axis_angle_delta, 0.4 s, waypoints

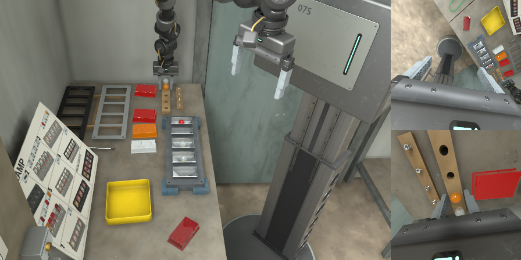R 0 -702 37, 0 0 -100, 76 -65 0, 38. L 314 -40 541, 0 0 -100, 0 -100 0, 110. Base. Camera 890 315 967, -55 -51 -66, -71 70 6

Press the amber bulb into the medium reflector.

right position: 0.0 0.0 0.0; gripper: 1.7
left position: 0.1 0.0 0.0
base: 0.0 0.0 0.1
